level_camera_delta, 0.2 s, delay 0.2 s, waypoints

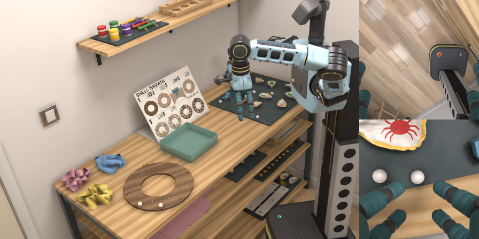R 219 1177 2315, -8 99 11, -84 0 -54, 29, tips 18 -23 131, 19 23 131, -19 23 131, -19 -23 131. L 142 717 1207, 0 100 0, -10 0 100, 112, tips 19 66 131, 19 -66 131, -19 -66 131, -19 66 131. Base. Camera 1242, -5 53 85, 99 10 0

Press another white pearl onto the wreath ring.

R500525505500501500501t500501500i500500500m500500500r500500500 L500500500500500500500 B500500500
